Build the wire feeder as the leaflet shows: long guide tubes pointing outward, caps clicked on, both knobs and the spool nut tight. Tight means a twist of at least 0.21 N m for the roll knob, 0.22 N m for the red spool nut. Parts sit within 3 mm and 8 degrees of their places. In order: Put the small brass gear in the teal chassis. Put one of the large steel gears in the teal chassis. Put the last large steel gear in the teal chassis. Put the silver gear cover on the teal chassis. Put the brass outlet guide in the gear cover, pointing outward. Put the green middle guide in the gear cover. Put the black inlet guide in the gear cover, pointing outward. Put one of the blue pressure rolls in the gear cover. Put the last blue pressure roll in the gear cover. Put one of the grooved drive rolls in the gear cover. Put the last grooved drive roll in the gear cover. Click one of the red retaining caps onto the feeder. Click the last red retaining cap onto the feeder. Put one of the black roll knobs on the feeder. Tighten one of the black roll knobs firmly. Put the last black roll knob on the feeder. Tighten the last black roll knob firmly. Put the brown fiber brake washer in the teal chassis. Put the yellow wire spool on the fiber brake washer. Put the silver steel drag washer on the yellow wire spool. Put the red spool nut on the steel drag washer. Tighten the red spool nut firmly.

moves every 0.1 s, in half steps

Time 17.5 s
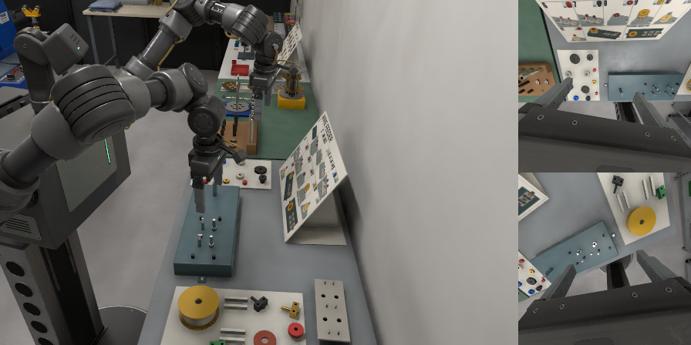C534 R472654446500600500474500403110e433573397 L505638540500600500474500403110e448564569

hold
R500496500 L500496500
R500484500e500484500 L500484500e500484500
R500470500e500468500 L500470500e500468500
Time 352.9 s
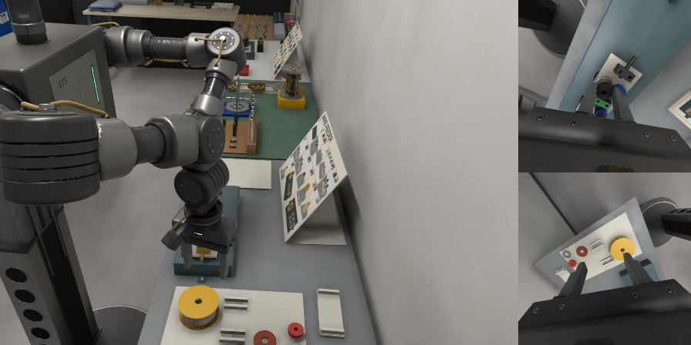C534 R476656389500600500405500533066e439565345 L462695477500600500596500527028e478586521

hold
L498500499
hold
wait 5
L498500499500502500516
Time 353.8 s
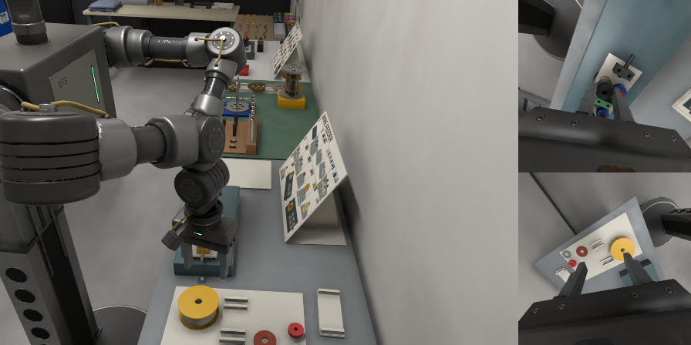C534 R476657389500600500406500533066e439565345 L462695477500600500597500524028e478586521

hold
hold
L500500500500500500500
hold
hold
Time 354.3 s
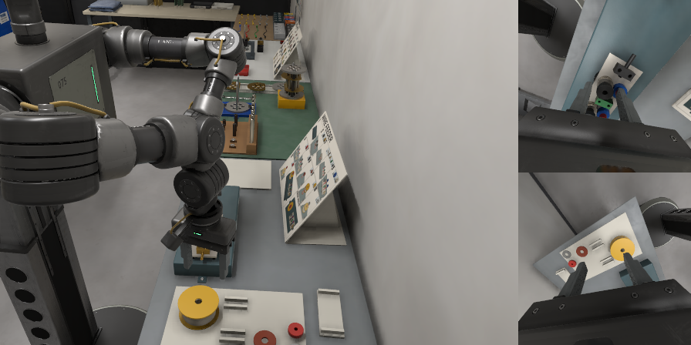C534 R475657388500600500406500533066e439565345 L462695477500600500597500524044e478586521

hold
hold
L498486499
L498472499
L500460500
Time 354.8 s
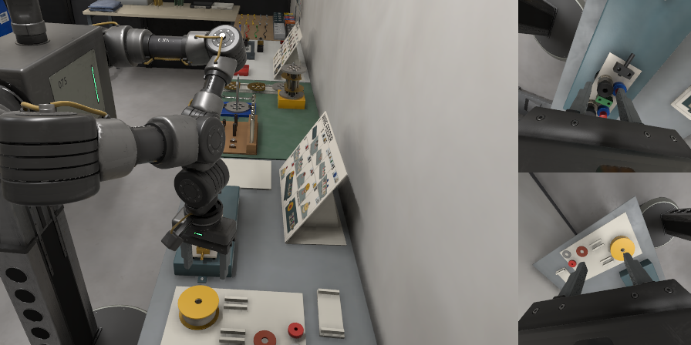C534 R476657388500600500406500533066e439565345 L462692477500600500597500524044e477583522

L502448501
L501434504
L501422511500500500506e493430521
L502422534
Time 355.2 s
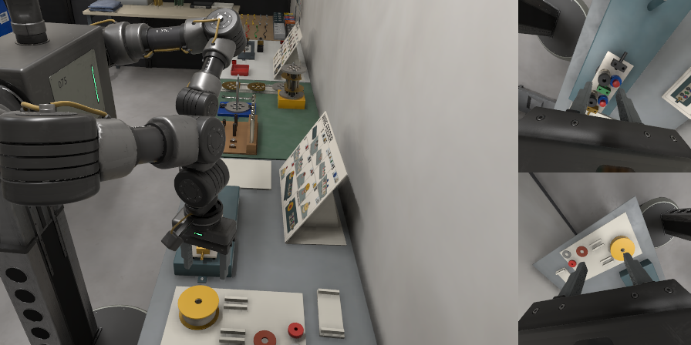C534 R476657388500600500406500533066e439565345 L462681477500600500597500524044e476572525

L506428556502500501513
L505444577501500503500
L507456586499500502508
L504464594e482464597
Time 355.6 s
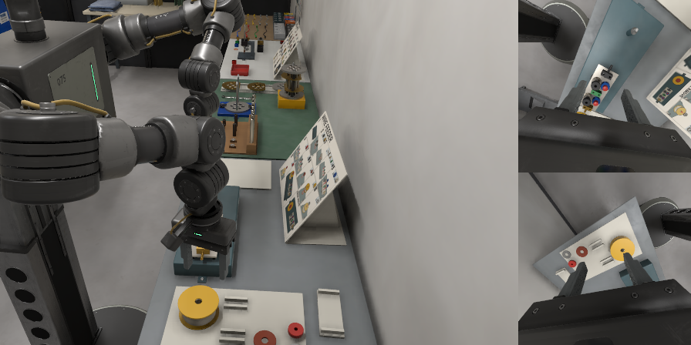C534 R475657388500600500406500533066e439565345 L464666492500600500597500524065e474561542

L506468594500500500507
L505470592
L505470592502500501507
L505472592
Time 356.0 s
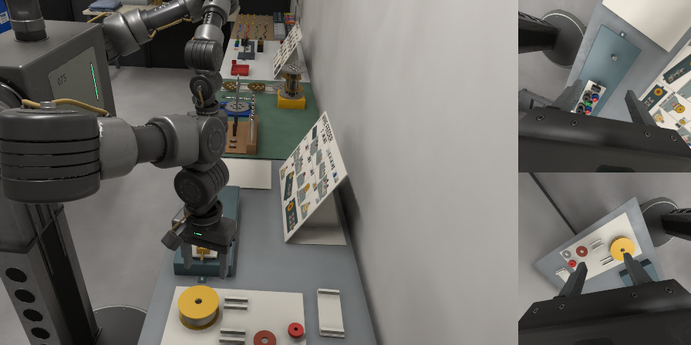C534 R475657388500600500406500533066e440565345 L465659512500600500597500524079e469555563

L507472592500500500505e454480595
L507474580500500500500
L504478568502500501504e458498573
L504482556
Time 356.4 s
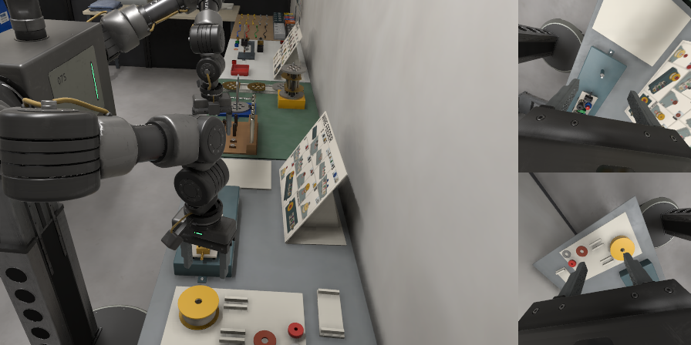C534 R475656389500600500405500533066e440565345 L466653530500600500597500524088e459553582

L505484545
L504488535
L502492528500500500500
L501494517
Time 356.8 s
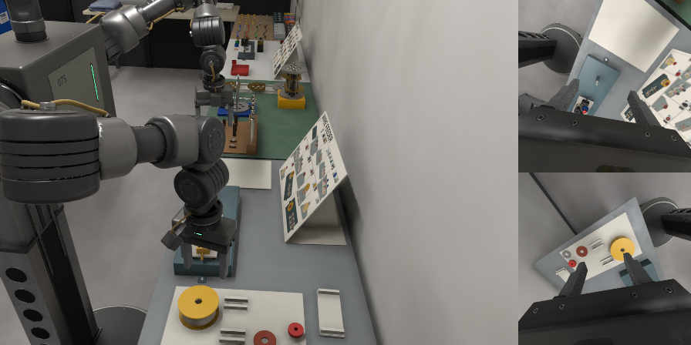C534 R476657388500600500406500533066e439565345 L467651538500600500597500524088e453553591

L500498506500500500505
hold
hold
hold
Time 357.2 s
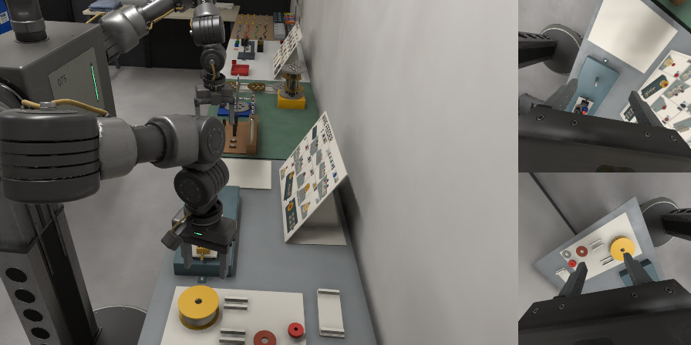C534 R476657388500600500406500533066e439565345 L467650539500600500597500524093e453553592

L501500498500500500497
L500500500
hold
hold
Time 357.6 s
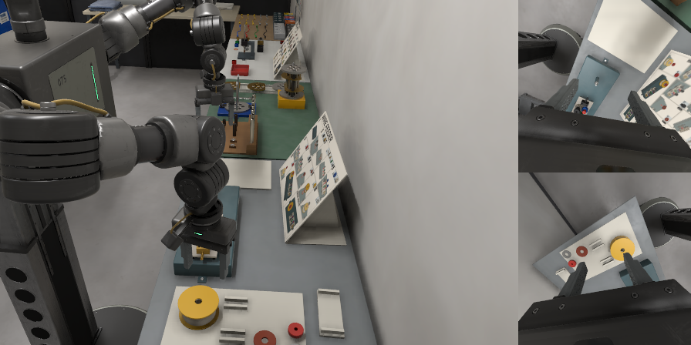C534 R476656389500600500405500533066e439565345 L467651539500600500597500524090e453553591

hold
R499500497
B500500502
R497500497 L497500503 B500500504
R497500497500502500500 L496500505500498500500 B500500506
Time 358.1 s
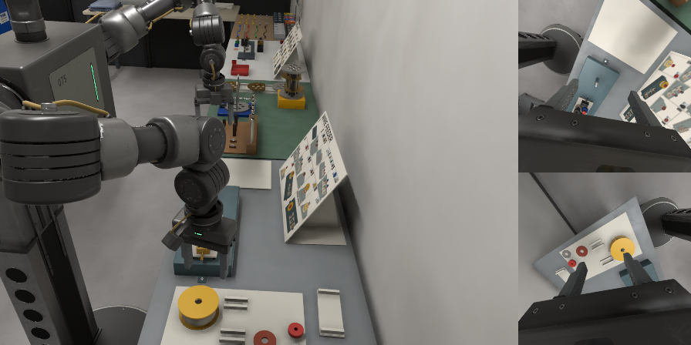C534 R476657389500600500405500532066e440565345 L466651540500600500597500525090e452553592

R495498494 L496500507 B500500508
R492498491500502500500 L495498509500498500500 B500500511
R491500489500502500500 L493498508500498500500 B500500513
R490500486500504500500 L494500506 B500500514
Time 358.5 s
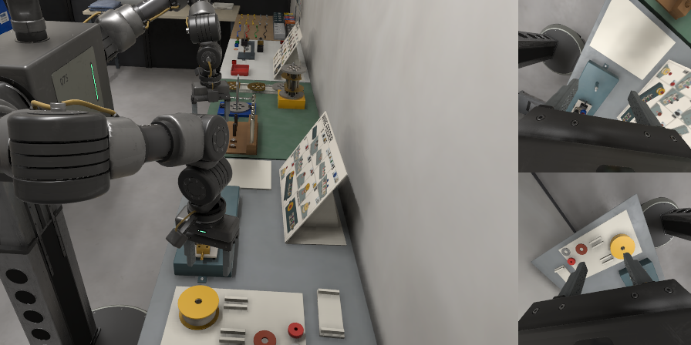C534 R477657391500600500405500531066e442565346 L463650545500600500596500530090e447553596

R487500481500506500500 L496500505500498500500 B500500515
R484500476500506500500 L496500505 B500500517
R481500475500506500500 L494500505 B500500518
R479500474500506500500 L494500505500498500500 B500500520
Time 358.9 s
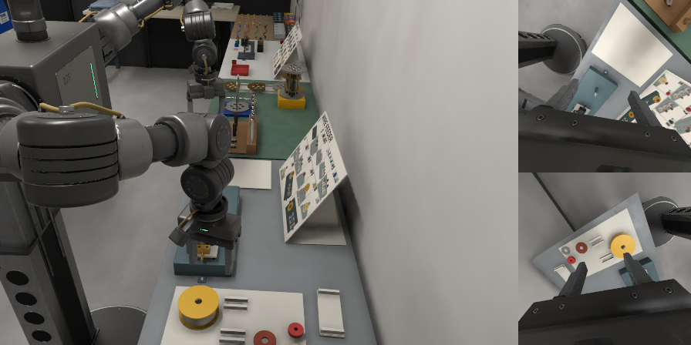C534 R478657392500600500405500530066e444566345 L458650551500600500594500535090e440554602

R479500473500506500500 L496500505 B500500521
R478500470500508500500 L496500505 B500500522
R477500468500508500500 L497500503 B500500523
R475500465500508500500 L497500503 B500500524
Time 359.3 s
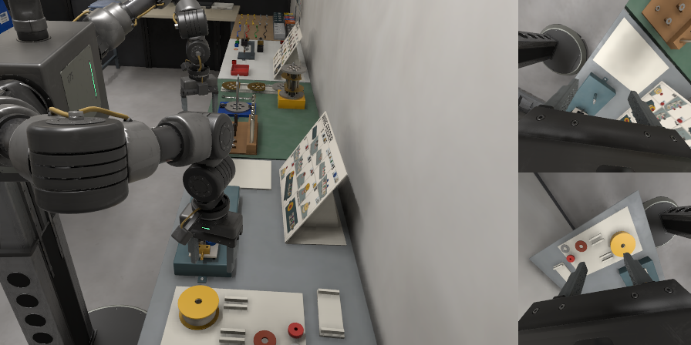C534 R479657393500600500404500529066e447567345 L452650558500600500591500542090e431554607

R474498463500508500500 L497500503500498500500 B500500524
R473498464500510500500 B500500524
R472500462500510500500 B500500524
R472500462497510501500e468502469 B500500524
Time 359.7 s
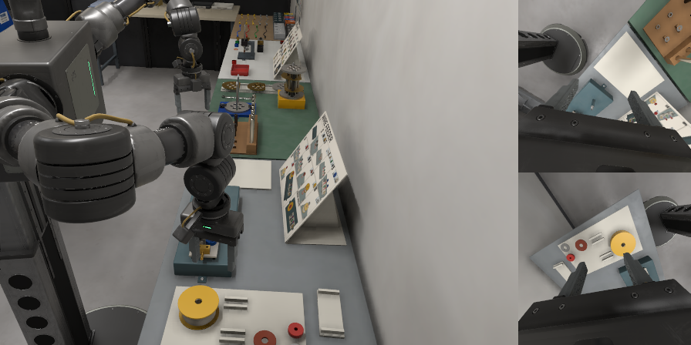C534 R479656393500600500404500529066e449569344 L446650565500600499587500549090e420554613

R473500460497510501500 B500500524
R472500462500510500500 B500500524
R472500462500508500500 B500500523
R472500462500508500500 L501498498 B500500522
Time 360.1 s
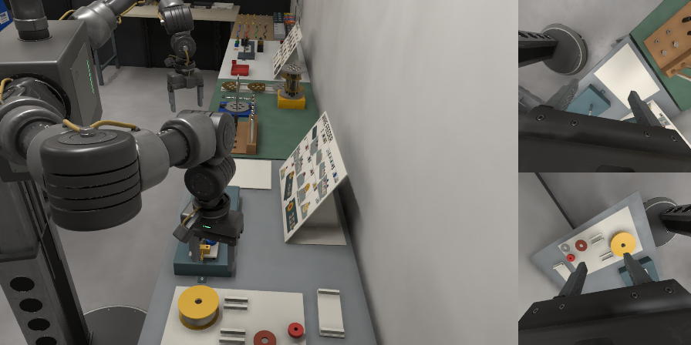C534 R479656393500600500404500528066e451571343 L439650571500600499583500555090e411554617

R474500463500510500500 B500500521
R475500465500510500500 L503500497 B500500520
R477500466500508500500 L503500497500502500500 B500500519
R479500468499508502500e470506476 L505500497 B500500517
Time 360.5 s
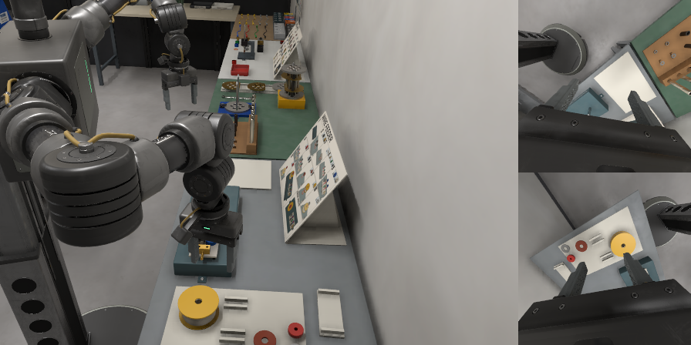C534 R478656393500600500404500529066e451574341 L434650574500600499580500560090e402554619

R478500470499508502500 B500500516
R479500473500506500500e471498480 L503500497 B500500515
R481500473500506500500 L505500497500502500500 B500500513
R484500476500506500500e474498483 L506500495 B500500510
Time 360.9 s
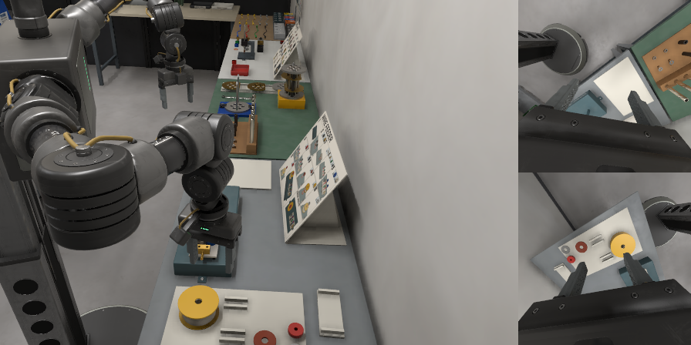C534 R478656392500600500405500530066e451575340 L431650577500600499578500562090e397554620

R484502478500506500500 L506500495502502501500 B500500508
R486500483498504499500e483500488 L506500495502502501500 B500500507
R490500486 L508498496500502500500 B500500505
R493498489500502500500 L506500495
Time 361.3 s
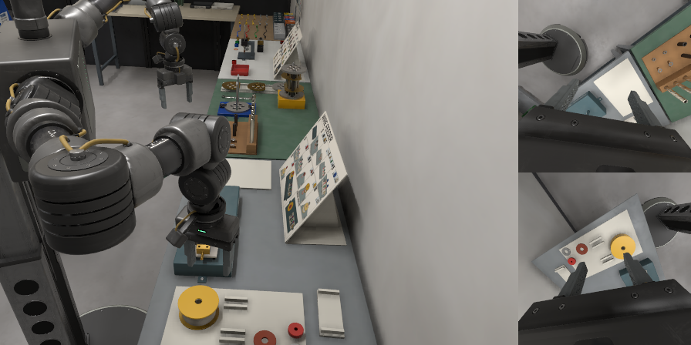C534 R477657390500600500405500531066e449575339 L430650577500600500578500563090e396554620

R492500491 L506500495500502500500
R494500492500502500500 L506500495
L505500497500502500500
R499500497 L505500497
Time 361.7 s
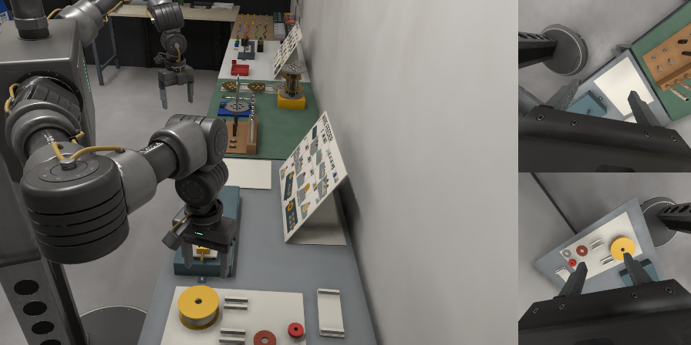C534 R476657389500600500405500532066e447577338 L431650576500600500579500562090e397553619

R498500499 L502500501
hold
hold
hold
R502500501 L498500499
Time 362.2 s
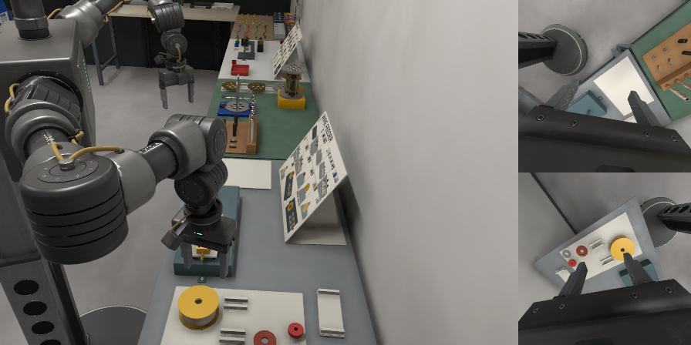C534 R476657389500600500405500532066e447577338 L431650576500600500579500562090e397553619

hold
R500500500 L500500500
hold
hold
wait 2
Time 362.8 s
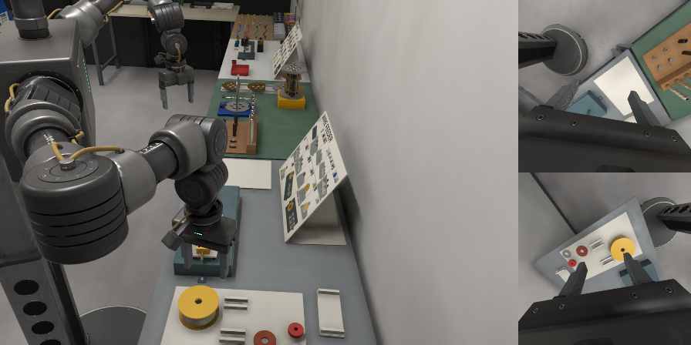C534 R476657389500600500405500532066e447577338 L431650576500600500579500562090e397553619

R510512501500512500500
R522524503500524500500
R529530501500532500500
R531532501500536500500
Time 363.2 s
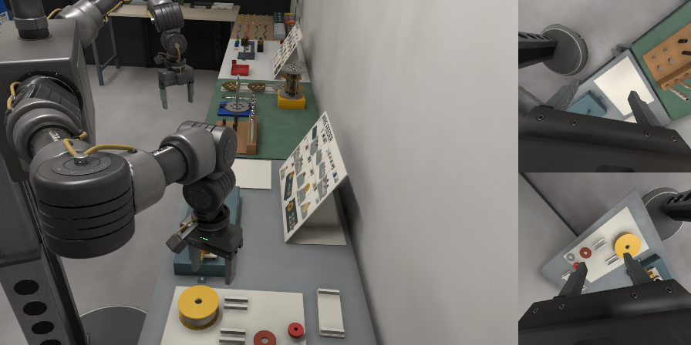C534 R480661389500600500411500546066e450577339 L431650576500600500579500562090e397553619

R533534502500536500500e523508513
R533534502501536498504
R531536501501536498500e519516512
R533536502501536498500
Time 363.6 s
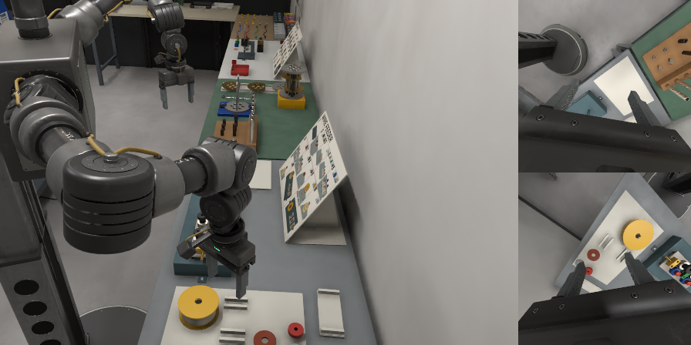C534 R486668389500600500427500568070e455579343 L431650576500600500579500562090e397554619

R533534502500536500497e522516515
R532532504500536500500
R530534503500536500500
R533536502501536498500e521520515
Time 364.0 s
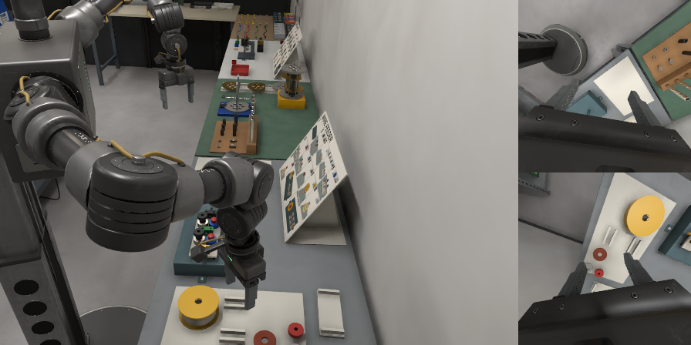C534 R493675390500600500445500583067e460581347 L431650576500600500579500562090e397554619

R531536501501536498500
R531538501501536498500 L500500500
R533540502501536498500e521526519
R532544504500536500505
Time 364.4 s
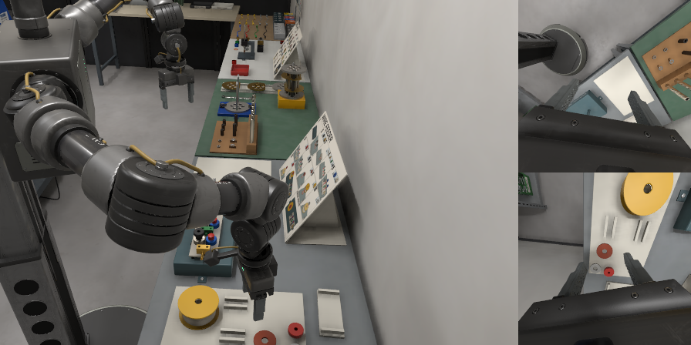C534 R500684390500600500472500596067e465586350 L431650576500600500579500562090e397553619

R533552502500536500500
R533560502501534498503
R525566501501528498500
R518568502500522500500
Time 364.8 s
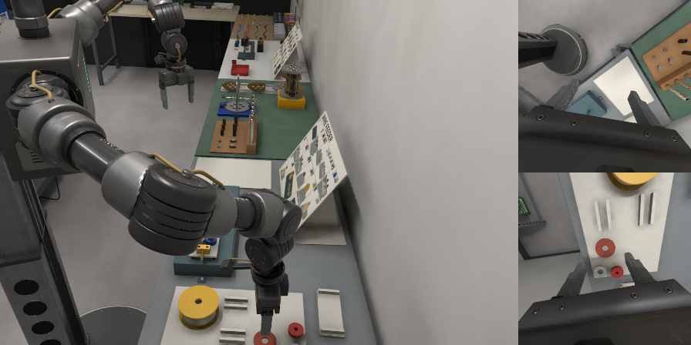C534 R506695391500600500494500600070e470592356 L432650576500600500579500562090e397553619

R510560501
R504550501
R500540500501500498500
R498534499
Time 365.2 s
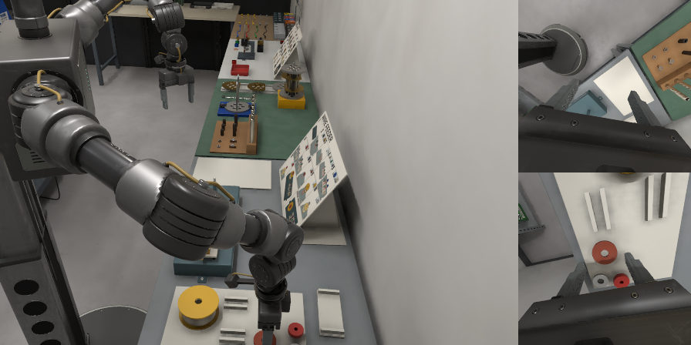C534 R508707391500600500502500600070e473599360 L432650576500600500579500562090e397553619

R498526499
R500520500
R500518500
R500514500
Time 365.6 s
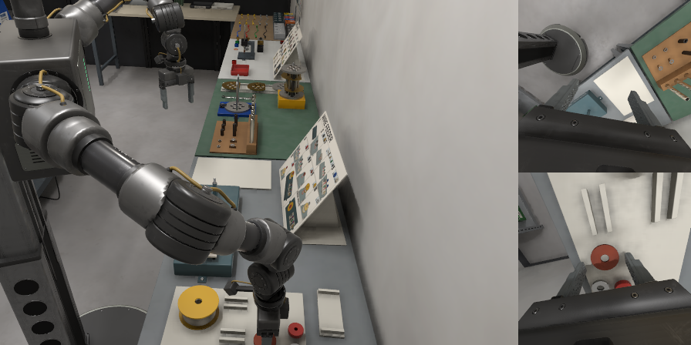C534 R508713391500600500502500600070e474602362 L432650576500600500579500562090e397553619

hold
hold
hold
R500500500
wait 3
R497502501
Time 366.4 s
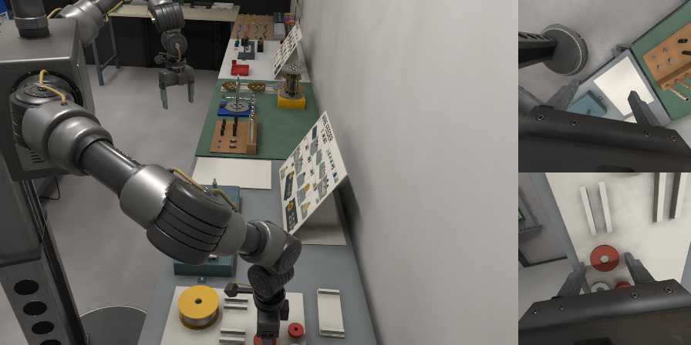C534 R508714391500600500502500600070e474602362 L432650576500600500579500562090e397553619

R497506501
R497510501
R497512501
R499510502
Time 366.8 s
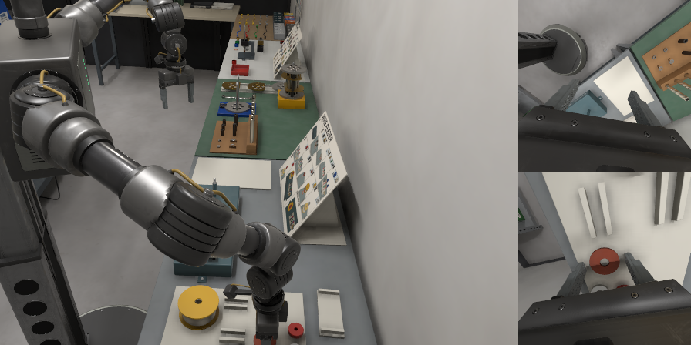C534 R507716391500600500501500600070e474604362 L431650576500600500579500562090e397553619

R500508500
hold
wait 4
R499504497500500500497
hold
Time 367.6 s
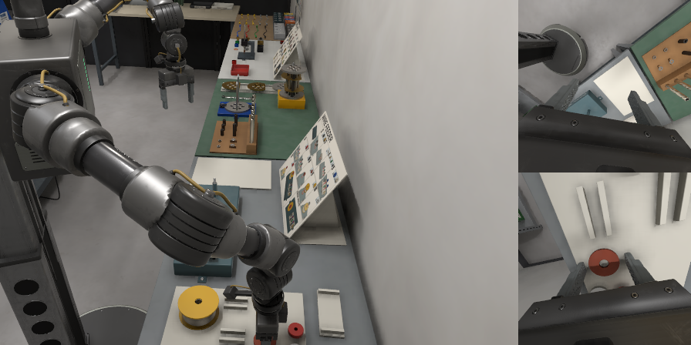C534 R508717391500600500501500600070e474604363 L431650576500600500579500562090e397553619

hold
hold
R499504497500500500497
hold
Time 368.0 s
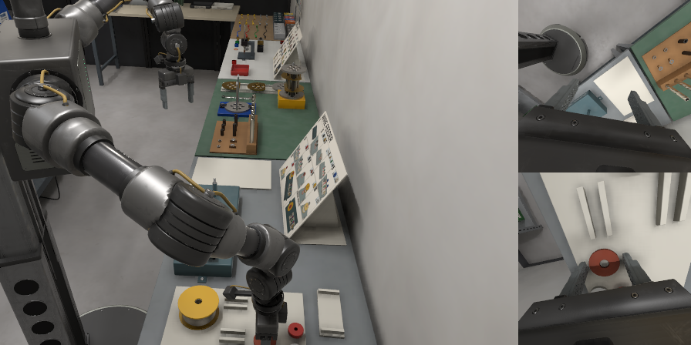C534 R507717391500600500501500600064e474604363 L431650576500600500579500562090e397553619

R499504497500500500497
hold
R501504498500500500497
hold
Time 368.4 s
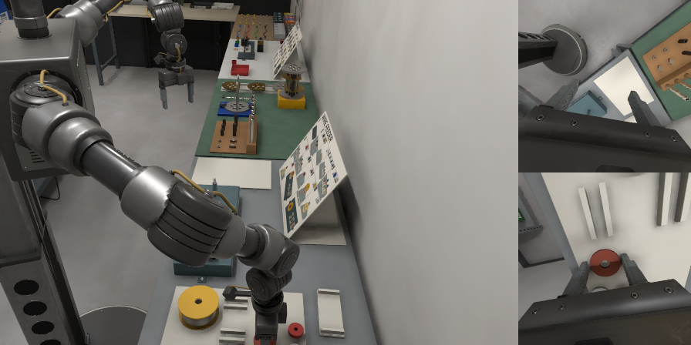C534 R507717391500600500501500600057e474604363 L431650576500600500579500562090e397553619

R502504501500500500497
hold
R502504501500500500497
hold
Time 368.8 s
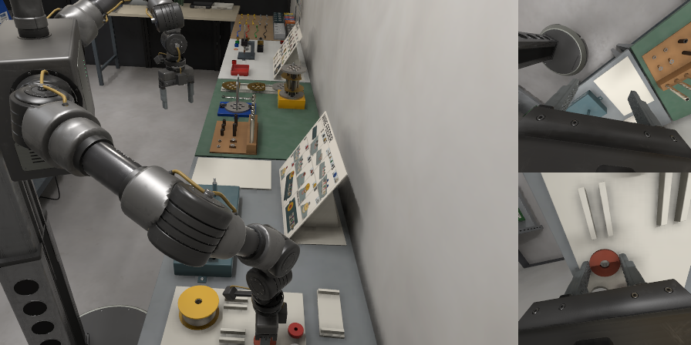C534 R507717391500600500501500600052e474604363 L431650576500600500579500562090e398553619

R500504500500500500497
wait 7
R502502501
R502498501
R502494501
R500488500
R500484500
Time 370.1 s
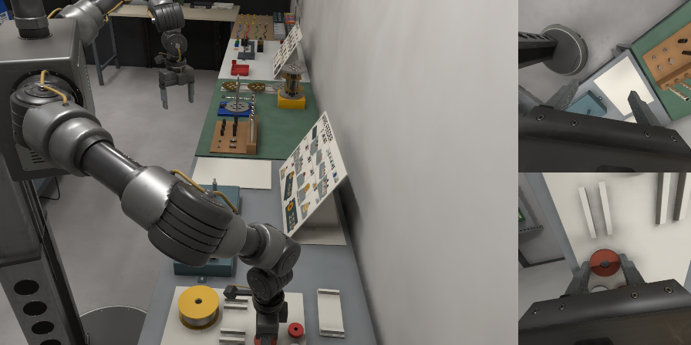C534 R508716391500600500501500600052e474603362 L432650576500600500579500562090e397553619

R500484500
R500490500
R500496500
hold
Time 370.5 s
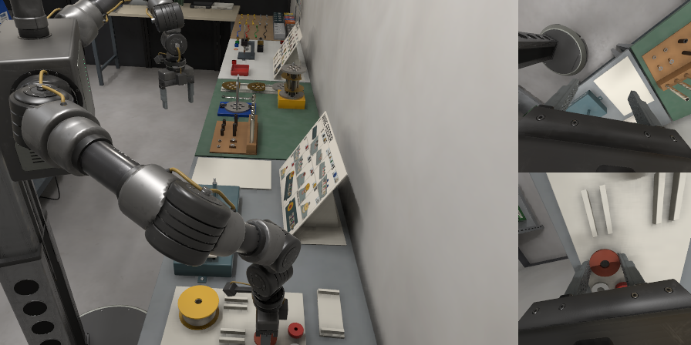C534 R507714391500600500501500600052e474602361 L431650576500600500579500562090e397553619

hold
hold
R499484502
R497466501
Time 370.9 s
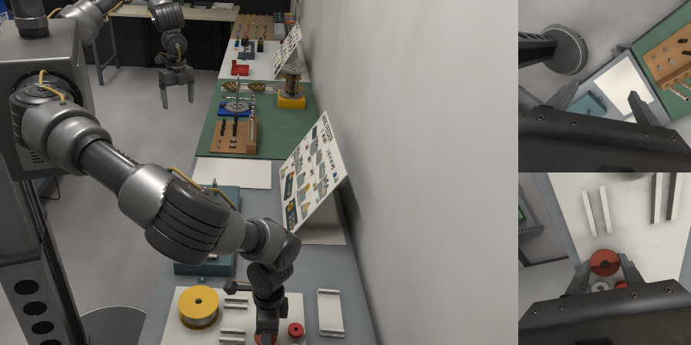C534 R508712391500600500501500600052e474602361 L432650576500600500579500562090e397553619

R498448499
R497436501
R496420511
R492414525
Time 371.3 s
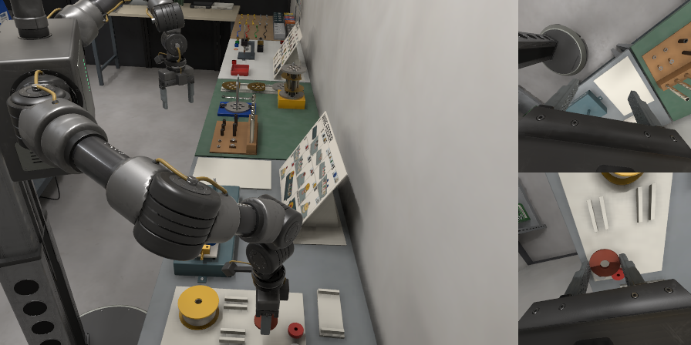C534 R507697392501600500501500600052e471595357 L431650576500600500579500562090e397553619

R486422550
R480438571e519468521
R475456587
R471468594
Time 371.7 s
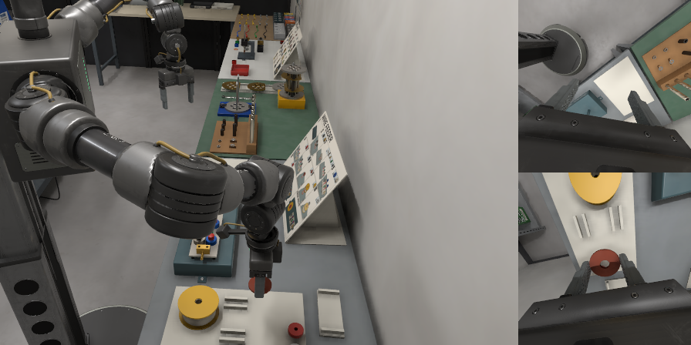C534 R503685408501600500502500600052e474588360 L431650576500600500579500562090e397553619

R470474595
R470474595
R470474595e539484569
R470476595
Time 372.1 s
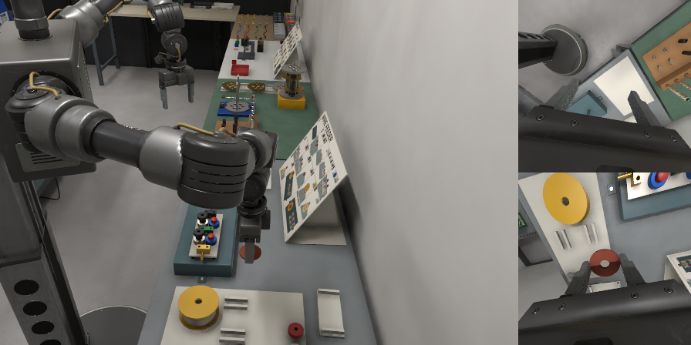C534 R496679428500600500502500600052e482586373 L431651576500600500579500562090e397554619

R470476597
R470480595e533484588
R470484597
R470488597e525472600
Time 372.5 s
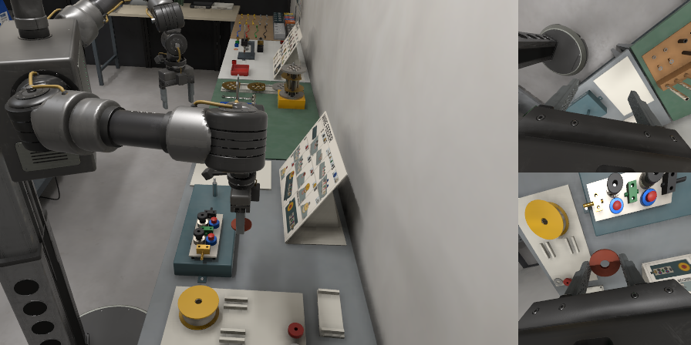C534 R490675449500600500502500600052e490583391 L432650576500600500579500562090e397553619

R469492599
R470494595
R468498597e509498599
R468500597
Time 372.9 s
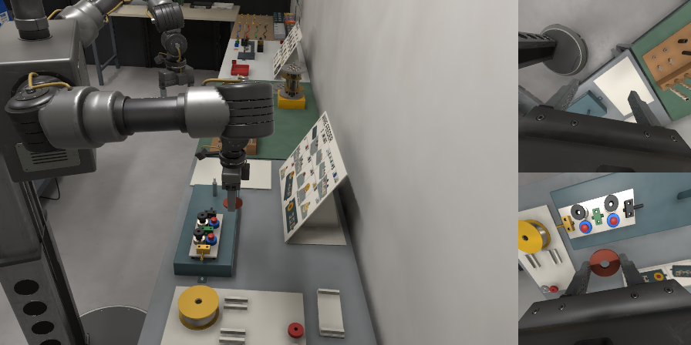C534 R484674470500600500502500600052e493580413 L431651576500600500579500562090e397554619

R468500595
R466500594
R465500598
R467500599e481500601
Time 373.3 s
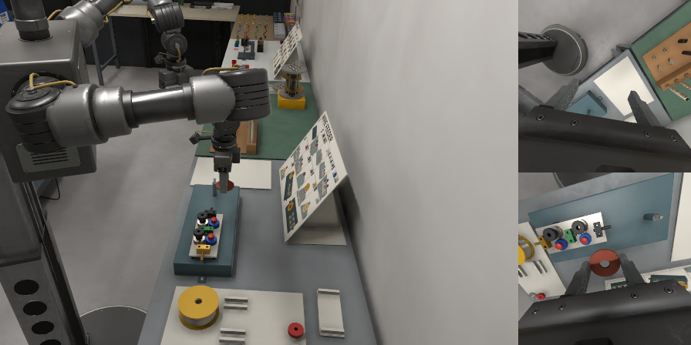C534 R477674491500600500502500600052e492581435 L432650576500600500579500562090e397554619

R468500595
R469500593e471492592
R469504585e464486589
R475504574
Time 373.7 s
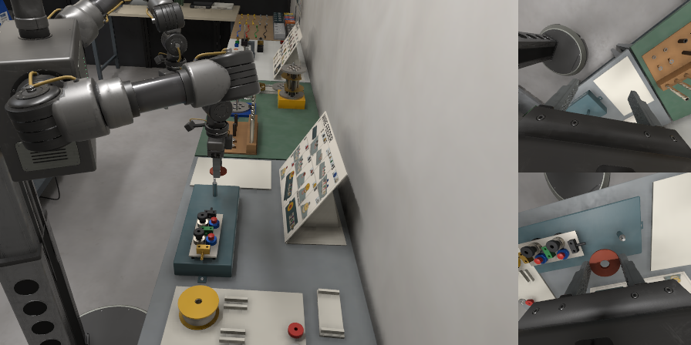C534 R470675510500600499501501600052e486579456 L431651576500600500579500562090e397553619

R479510561
R485518550
R490528531
R497532518
